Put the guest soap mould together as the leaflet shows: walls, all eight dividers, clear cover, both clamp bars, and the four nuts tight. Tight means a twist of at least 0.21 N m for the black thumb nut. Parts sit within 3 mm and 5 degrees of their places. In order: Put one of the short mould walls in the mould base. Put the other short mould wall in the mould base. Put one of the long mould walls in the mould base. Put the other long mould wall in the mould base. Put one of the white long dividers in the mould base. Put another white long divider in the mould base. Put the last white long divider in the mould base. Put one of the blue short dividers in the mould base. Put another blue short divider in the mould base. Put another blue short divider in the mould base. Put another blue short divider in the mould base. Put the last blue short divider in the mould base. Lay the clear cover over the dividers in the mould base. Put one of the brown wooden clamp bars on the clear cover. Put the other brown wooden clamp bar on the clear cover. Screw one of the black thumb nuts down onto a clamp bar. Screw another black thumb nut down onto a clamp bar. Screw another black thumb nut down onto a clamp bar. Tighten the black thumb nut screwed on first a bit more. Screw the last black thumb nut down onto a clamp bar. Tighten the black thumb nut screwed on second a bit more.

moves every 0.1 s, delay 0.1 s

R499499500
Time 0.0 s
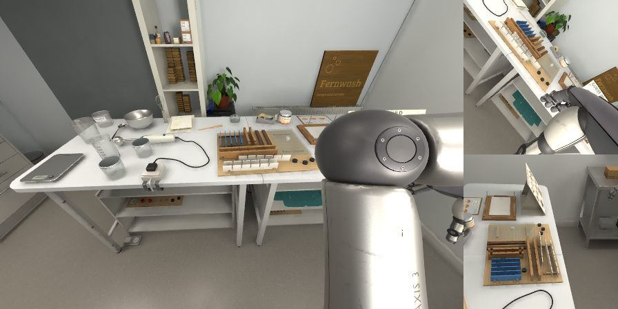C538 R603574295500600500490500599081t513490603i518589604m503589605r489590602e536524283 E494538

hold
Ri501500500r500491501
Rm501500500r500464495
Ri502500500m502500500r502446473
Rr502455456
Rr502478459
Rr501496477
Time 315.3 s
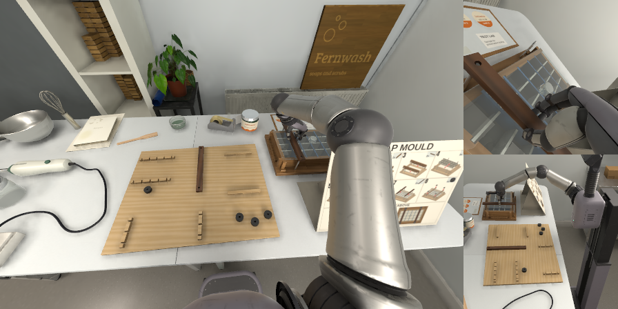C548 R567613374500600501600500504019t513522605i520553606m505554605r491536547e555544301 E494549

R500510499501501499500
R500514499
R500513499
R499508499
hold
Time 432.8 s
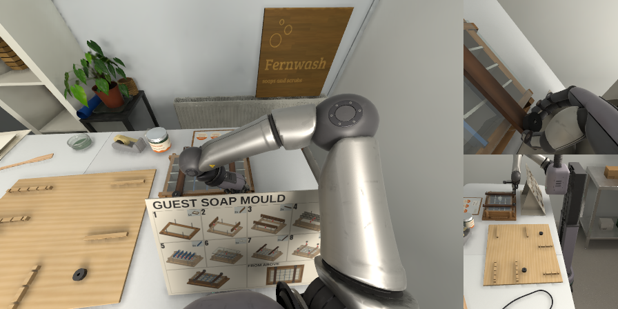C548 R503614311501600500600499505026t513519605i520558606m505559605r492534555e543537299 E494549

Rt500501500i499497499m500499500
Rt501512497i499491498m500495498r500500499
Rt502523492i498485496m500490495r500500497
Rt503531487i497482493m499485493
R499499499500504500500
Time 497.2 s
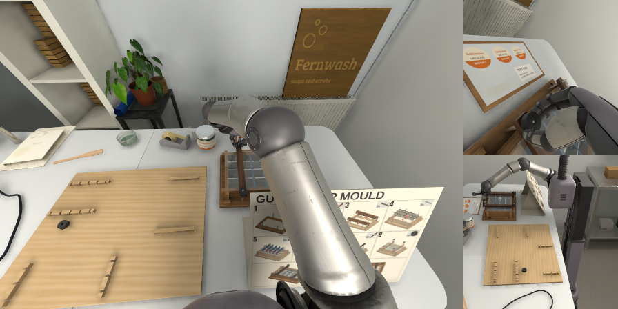C548 R508613365500600499598500521018t512522604i521554605m505552605r491536547e518541298 E494549

hold
R500502502t504515496i498494498m499495498
R501503502500499500500t501503500i500499500m500499500e504503503
R500503502500493500500t500499500i500501500m500501500e509498502
R500502501500484500500t500498500i501503500m501503500
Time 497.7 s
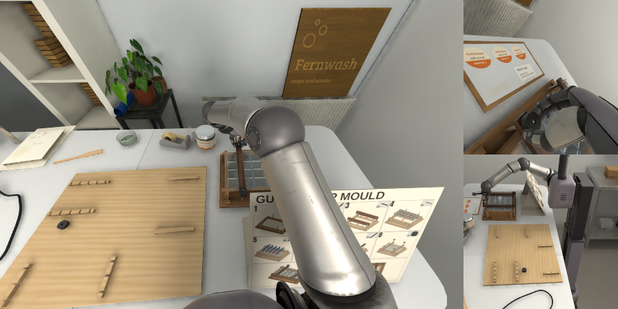C548 R508613365500600499598500522019t512521605i520554605m505552605r491536547e519541298 E494549

R500501501500472500500t500497500i500504500m500504500
R500500500500461500500t501495499i500507500m500509500r500499501
R500498499500449500500t501494499i500506500m500509500r500499504
R499497498500440500500r501498505
R499497498500434500500t500499500i499502500r501499505e543474486
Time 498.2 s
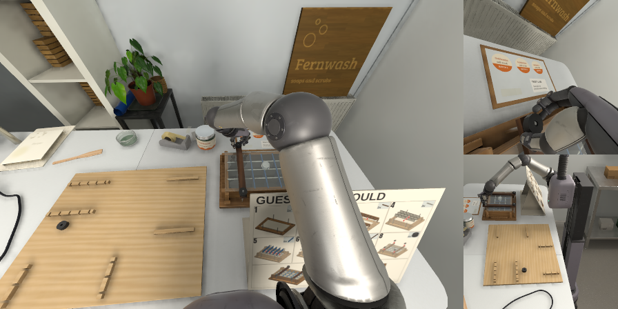C548 R508614365501600499580500560033t513515604i521561605m505560605r491535548e526533295 E494549

R499497498500432501500r501499504
R499498498500433501500r500500503
R499498498500436501500t500501500i500501500
R499498499500445500500e570527507
R501498501501455500500r500500501
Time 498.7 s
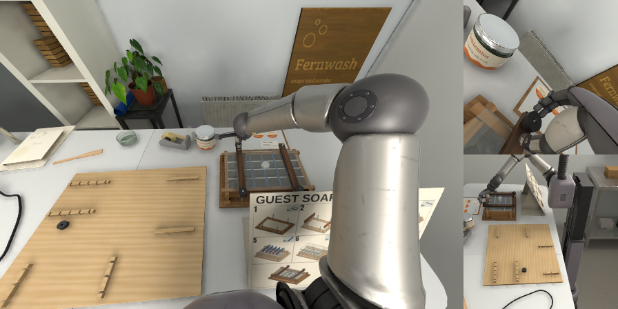C548 R507613365501600500495501600037t513514604i520563605m505563605r492534555e548528292 E494549

R502498501501470501500
hold
R499499499500494500500
hold
hold
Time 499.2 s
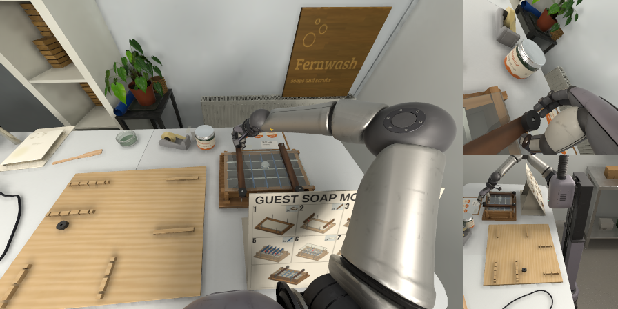C548 R508613365500600501453499588037t513514604i520564605m505563605r492534555e565537294 E494549

R500500499t500501500i500499500m500499500
R500501499t500505500i500496500m500495500
hold
Ri500496500m500495500
Rt500504500i500496500m500495500
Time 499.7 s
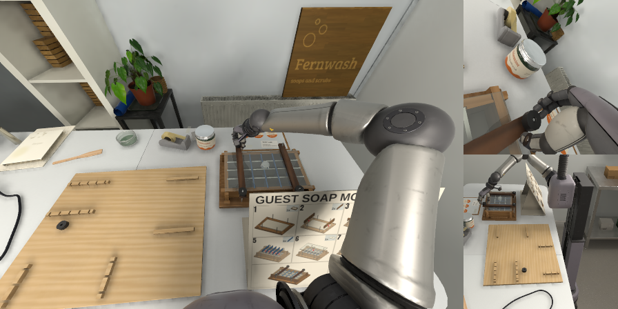C548 R508613365501600501453500588030t513518604i520561605m505560605r492534555e565537294 E494549

R499499499500501500500i500496500m500496500
R499499499500507500500t500503500i500501500m500495500
R499499499500516500500t500504500m500501500
R498500498500527500500
R498499498500537500500t500504500
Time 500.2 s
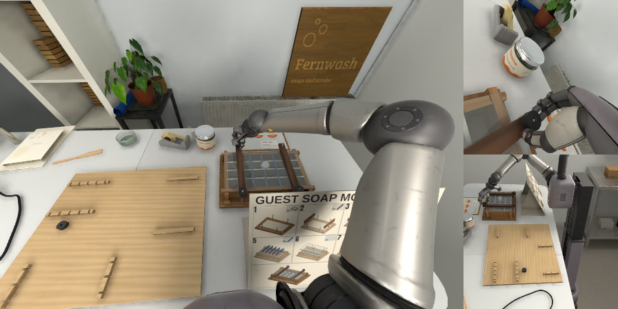C548 R508613365500600500459500591023t513522604i520559605m505555605r492534555e562536294 E494549

R498499499500549499500t501508498i499496499m500494498r500500499
R499499500500559500500t502518494i499490498m499488496r500500497e439486498
R499499501501565499500t504528488i498485496m499484494
R499498501501567499500
R499498501501567499500t504529487i499487497m500487495r500500498
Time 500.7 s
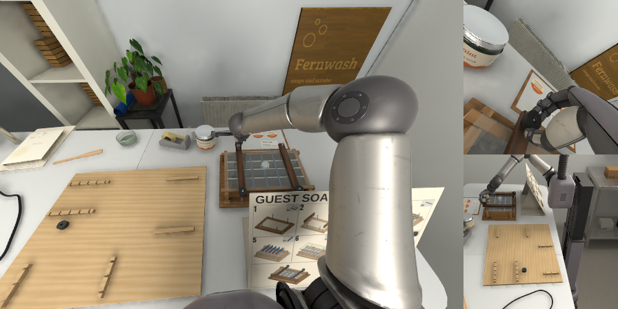C548 R508614365500600499529501596018t512524604i520557605m505553604r492534553e541528293 E494549

R499498501500566500500t505530487r500500498
R499499501500560500500i499489497r500500498
R499499501500552500500t508530486r500500498
R500499501500540500500
R500499501500529500500r500500498
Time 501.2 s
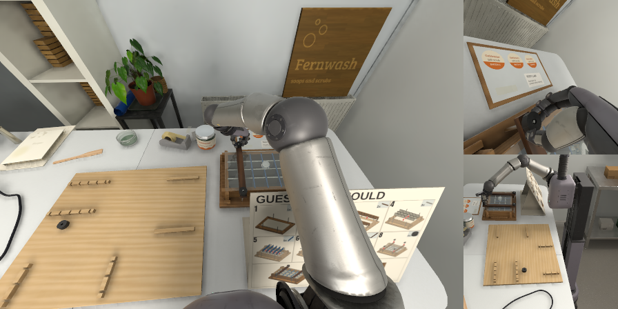C548 R508613365500600499594500535017t508524604i520555605m506553605r492534551e524539298 E494549

R501499501500517500500
hold
R501499501500503500500t509530487i498489496m499486493r500501499
hold
hold
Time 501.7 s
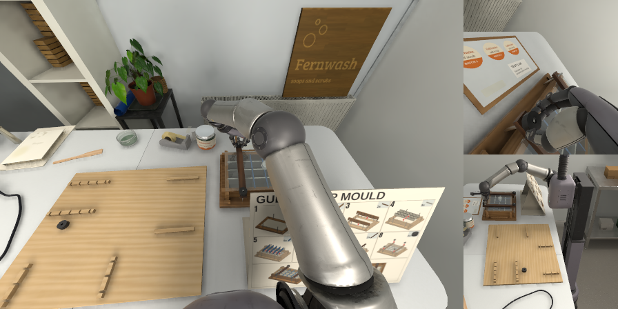C548 R508613365501600499600499509018t509524604i520555605m506553605r492534548e521545301 E494549

R500500500500500500500
Rt509530486r500501499
hold
hold
R501499502t506526490i498489497m498488495
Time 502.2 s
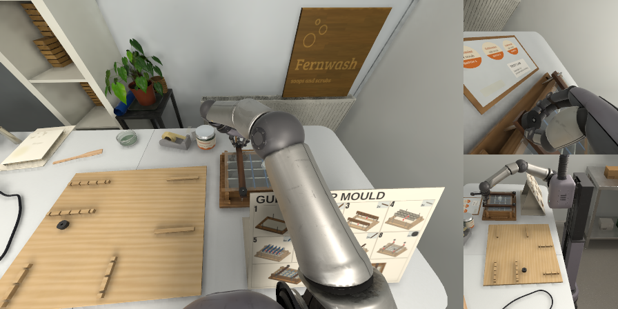C548 R508614365501600500600499509018t511524604i520556605m506553605r492535548e520545301 E494549

R502498503500499501500t502511497i499495499m499495498
R502498503500494501500t499499500i501500500m500501500
R502498502500486501500t499498500i501502500m501502500
R501498501500475501500t500498500i500503500m501504500
R501499500499466501500t501498500i500505500m501504500
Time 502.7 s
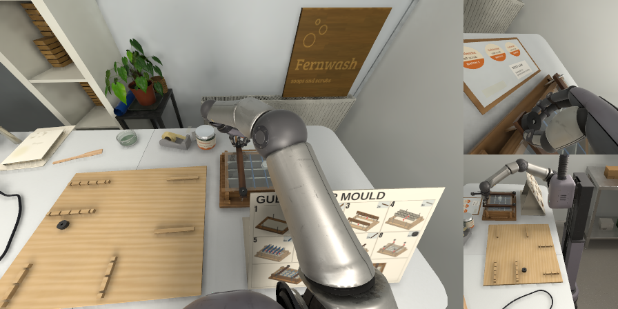C548 R508613365501600500599499515022t511521604i520557605m505554605r492536547e522543300 E494549

R500499499499455500500t501494499i500507500m500509500r500499503
R500499498500447500500t501493499i500504500r500498505
R499498498500442500500t501494500r500498506e534471485
R499498498500440501500t501498500r500499505
R499498498500440500500t500501500
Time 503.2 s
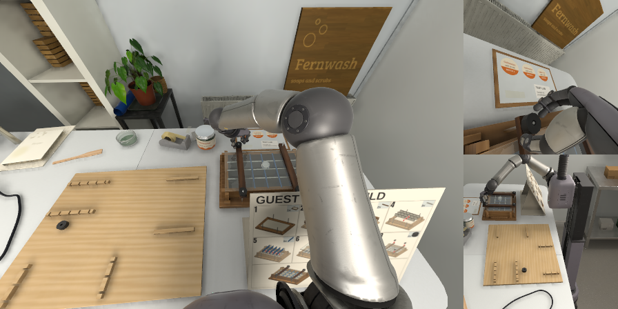C548 R508613365501600500569499572037t512514604i520564605m506563605r492534552e532532295 E494549

R499499498500440501500t500502500r500500502
R499499499500441501500
R499499499500442501500r500500501
R500499500500450500500
R500499500500461500500
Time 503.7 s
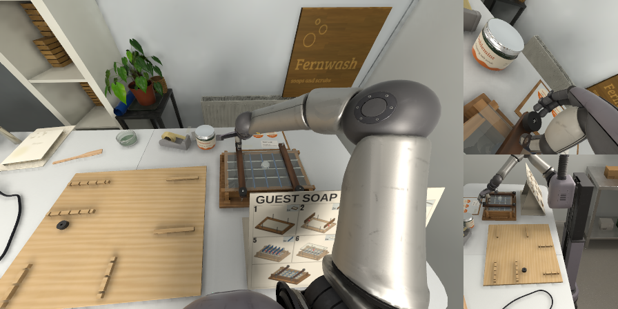C548 R507613364501600500488500599037t513515604i520564605m506564605r492534555e553530293 E494549

R500499501500476500500
hold
R499500499500496500500
hold
hold
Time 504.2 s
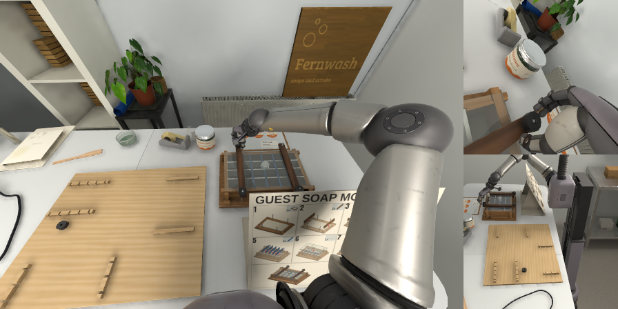C548 R507613365501600500453500588037t513515604i520564605m506564605r492534555e565538294 E494549

R500499499t500503500i500497500m500497500
Rt500504500i500496500m500495500
Rt500504500i500496500
Rt500504500i500496500m500495500
Ri500496500m500495500
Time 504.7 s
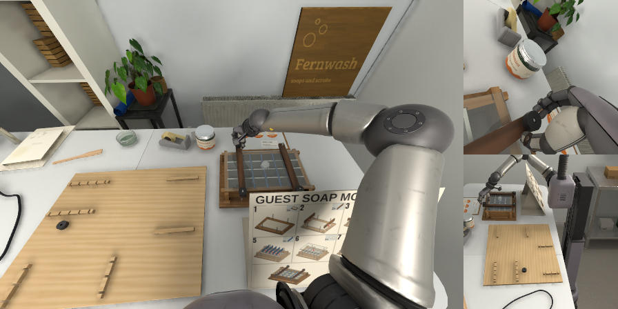C548 R508613365501600500453500588030t513518604i520560605m506560605r492534555e565538294 E494549

Rt500503500i500501500m500495500
Rt500503500m499500500
Rt500503500
Rt500503500
Rt500504500
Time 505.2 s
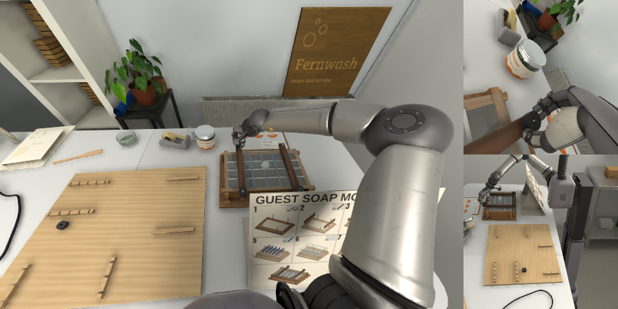C548 R508613365501600500453500588025t513522604i520561605m505558606r492534555e565538294 E494549

hold
Ri500498500m500497499
Rt501512496i499493498m500492497r500500498
Rt501513496i499493499
R499499499500501500500t501514495i499493498r500500497
R498499499500506500500t501516494i499492498m500492497
R498499499500514500500t501519493i499491498m500491497r500500498e480483497
R498499499500526500500r500500498
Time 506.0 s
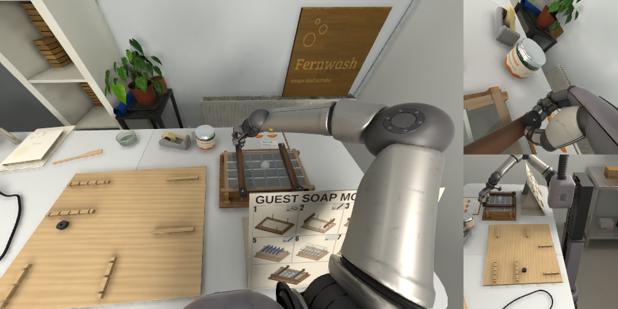C548 R508613364500600500456500590020t513525604i520559605m505556605r492534552e565537294 E494549

R498499499501536500500t502520493i499490498m500490497r500500498
R499499500501548499500t504521492r500500498
R499499500501558499500t505524490i498489497m500488495r500500498
R499499500500564500500t506527489i498488497m500487495r500500498
R500499501500567500500t505528487i498487496r500501498
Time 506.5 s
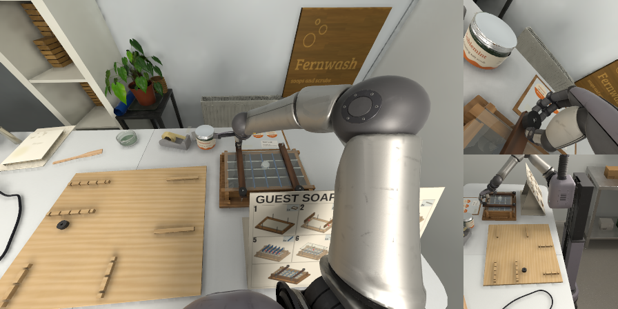C548 R508613365501600500517500598019t511525604i520558605m505555605r492534549e546528292 E494549

R500499501500567500500
R500499500500567499500t506529487
R500500500500561499500e462531514
R500500500500553500500t507529487i498489497r500501499
R501499500500541500500
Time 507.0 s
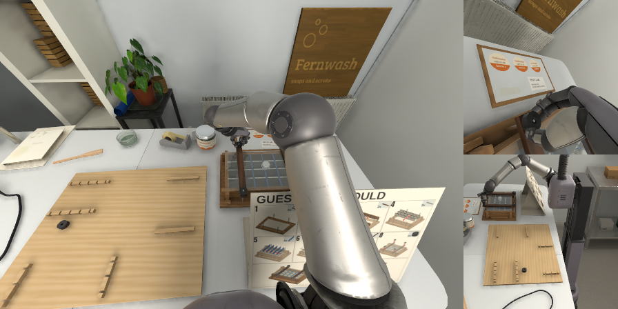C548 R508613365501600499590500543018t511525604i521556605m505554605r492535548e527535297 E494549

R501499500500530500500
R502499500500518500500
R502499500500509500500
hold
Rt508529487m499488494r500501500
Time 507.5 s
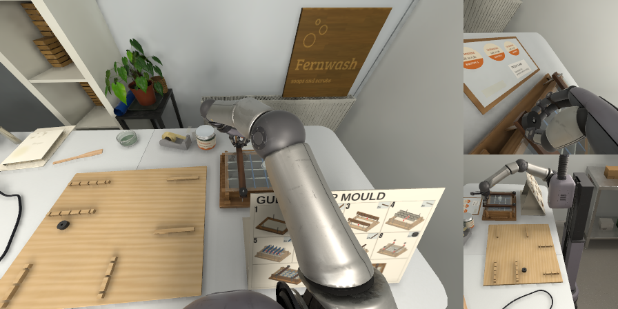C548 R507613365501600500600499510018t511525604i521557605m505555605r492536547e521544300 E494549

hold
R501499499
hold
hold
R501499500
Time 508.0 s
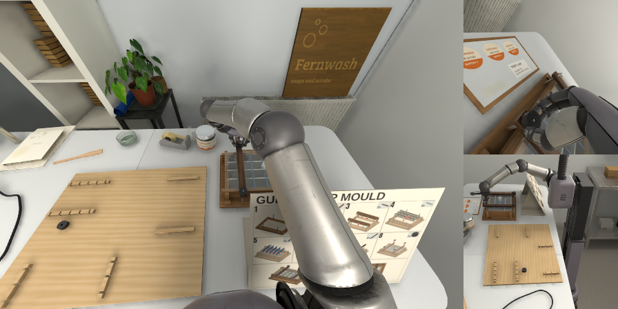C548 R507613365501600500600499509018t512525604i520557605m504554605r492536547e520545300 E494549

Rt506526489m500490496
Rt503512496i499495498m500496498
R503500501t500499500i500501500m500501500
R503500501499496501500t500498500i500502500m500502500
R502500501499489501500t500497500i500503500m500503500
R501500500499478500500t501498500i500504500m500504500
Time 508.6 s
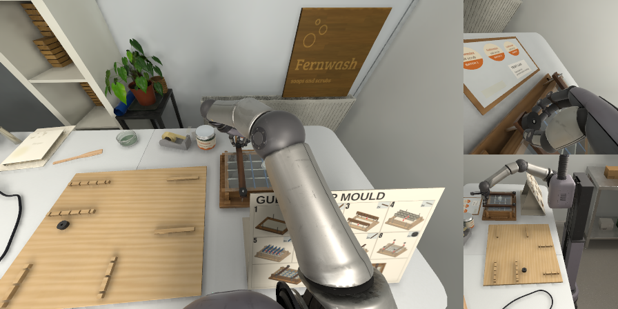C548 R508613365501600500599500511023t512522604i520559605m504555605r492536547e521545300 E494549

R500500500500469500500t501493500i500506500m500507500r500499503
R500499499500458500500t501493500i500503500m501506500r500499504
R500499499500449500500t501494500r500499504
R500499498500443500500t500498500r500499505e533469485
R499499498500440500500
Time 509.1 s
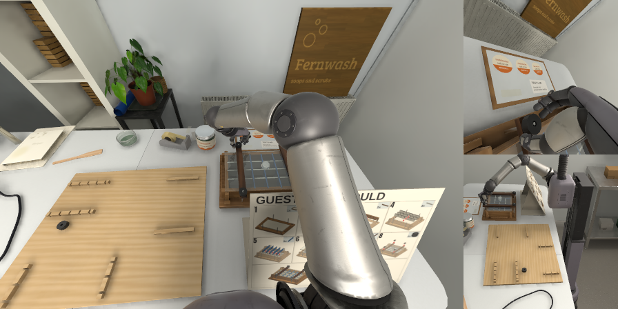C548 R508613365501600500579499562037t513514604i520564605m505563605r492535551e528535297 E494549

R499499498500440501500t500501500r500499504
R499499498499440501500
R499499498499441501500e552500496
R500499499500442500500
R500499500501448500500
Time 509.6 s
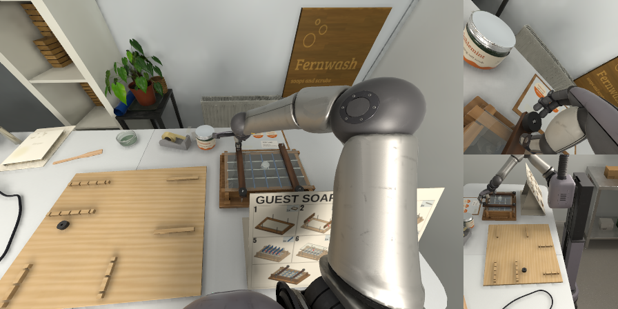C548 R507613365501600499502501600036t513515604i520564605m505563605r492534555e546528293 E494549

R500499500501457501500
R500499500501471501500
R500499500500484500500
hold
hold
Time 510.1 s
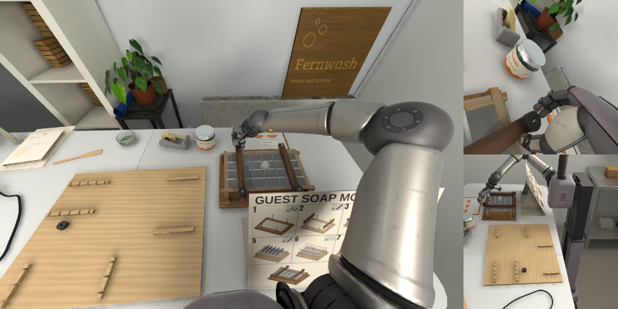C548 R507613365500600501453500588036t513515604i520564605m505563605r492534555e564537294 E494549

hold
hold
Rt500505500i499496500m500496500
R499500499
Ri500496500
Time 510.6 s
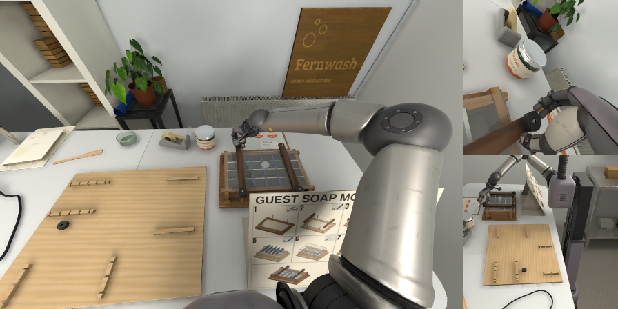C548 R508613365501600500453500588033t513517604i520562605m505562605r492534555e565538294 E494549

Rt500504500i500496500m500496500
Rt500503500i500496500m500496500
Rt500503500i500496500
Rt500504500i500501500m500496500
Rt500505499i500498500m500498500
Rt501516495i499492498m500493497r500500498
Rt502525490i498487496m500489495
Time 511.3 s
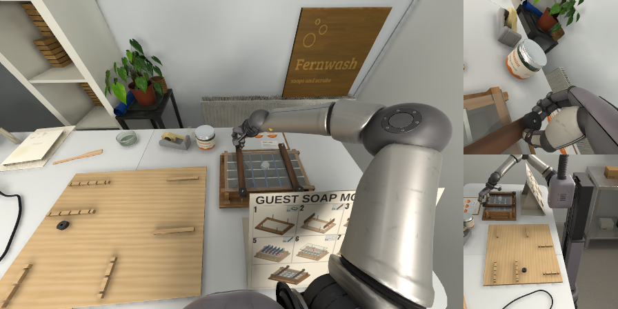C548 R508614365501600500453500588023t513522604i520558605m505556605r492534555e565538294 E494549

Rt502520493i499490497m500491496r500500497
Rt503520493i499489497m500490496
Rr500500498
Ri498489497r500500498
R498499499500505500500r500500498
R498499499500512500500
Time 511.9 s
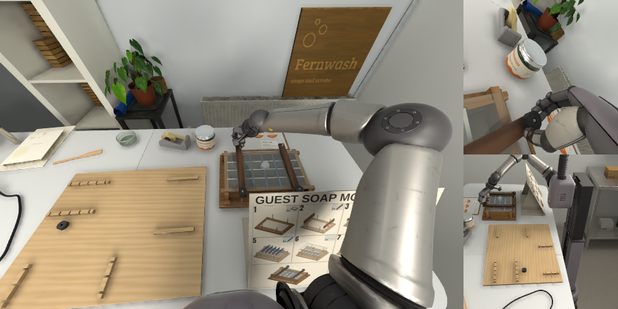C548 R508614365501600500453500588020t512524604i521556605m506555604r492534551e565538294 E494549

R498499498500523500500r500500498
R498499499500533500500t503521492m499490496r500500498
R498499499500545500500t504524491i498487496m499488495
R498499499500555499500t504527489i498486496m499487495r500501498e440482496
R499499500501563499500t505528488i498485495m499486494
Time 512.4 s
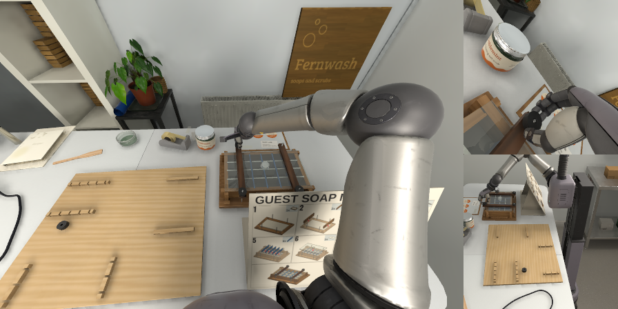C548 R507614365500600499494501600019t512524604i520556605m505555604r492534549e553530293 E494549

R499499500501566499500
R499499500501567499500m500488495r499501499
R499499500500567499500
R499500500500563500500
R499500500500556500500
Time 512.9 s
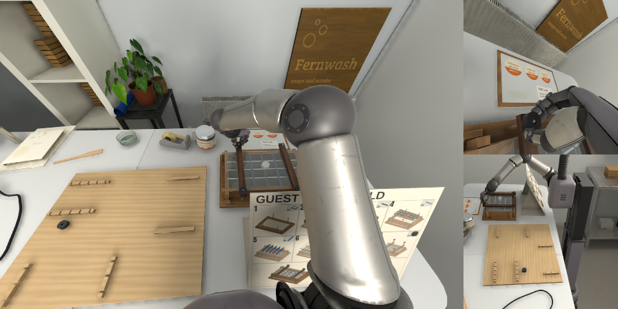C548 R508613365500600499578500562019t512523604i520555605m505554604r491536547e530532295 E494549

R500500500500545500500e475531512
R500499500500534499500
R500499500500522499500
hold
R501499500500505500500
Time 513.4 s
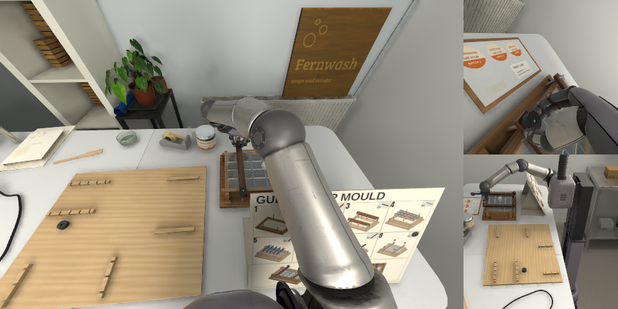C548 R508614365500600499599500511019t512524604i520555605m505554605r491536547e520544300 E494549

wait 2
Ri498487496
R501499501t503514496i499494498m500494498
R501499501500499500500t500499500i500501500m500500501
R501499501500493500500t500498500i500502500m500502500
R500499500500485500500t500498500i500503500m500503500
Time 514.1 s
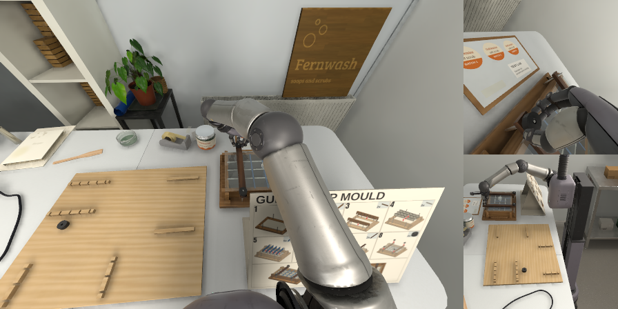C548 R508613365500600499600500509022t512521604i520556605m505555605r491536547e520545300 E494549

R500500500500475500500t500498499i500504500m500504499
R500499499500466500500t501494500i500507500m500508500r500499502
R501499499500456500500t501494500i500505500m500506500r501498505
R500498498500447500500r501498506
R499499498500442500500t501499500m500502500r501499505e534470485
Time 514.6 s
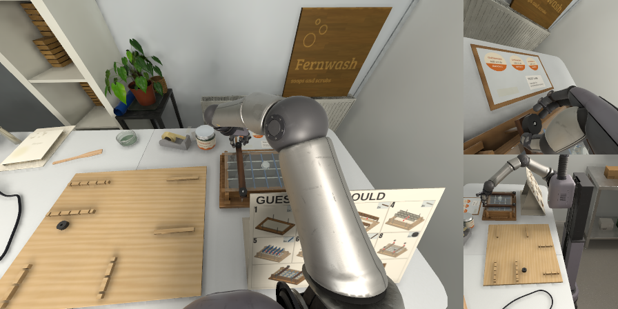C548 R508613365501600500586499552035t512515604i520563605m505562605r491534550e525537297 E494549

R499499498500440500500r500500504
R499499498500440500500
R499499498499440500500
R499499498499441501500r500500501e554503498
R499499499500443501500
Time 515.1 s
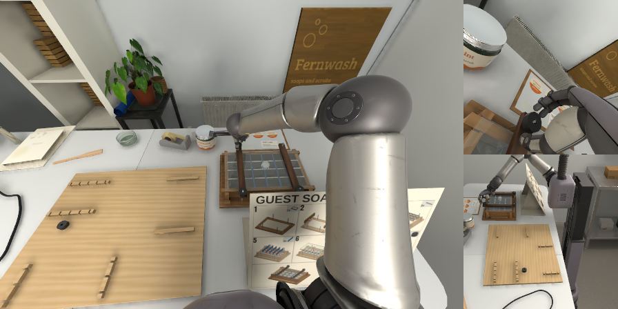C548 R507614365502600500514500599036t513515604i520563605m505564605r492534555e542528293 E494549

R500499500501450501500
R500499500501460501500
R501499501500475500500
R500499500500488500500
hold
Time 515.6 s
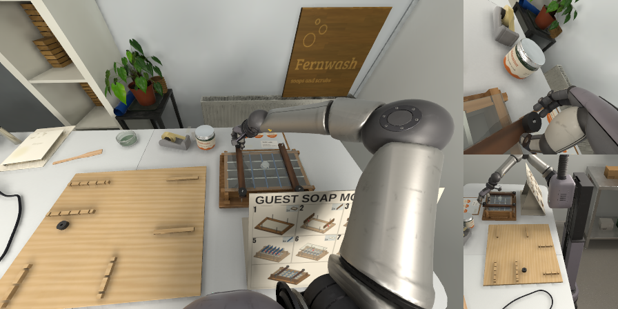C548 R507613365500600500454500589036t513515604i520563605m505564605r492534555e563536294 E494549

hold
hold
Rt500503500i499497500m500497500
Rt500505500i499496500m500496500
Ri500496500m500496500
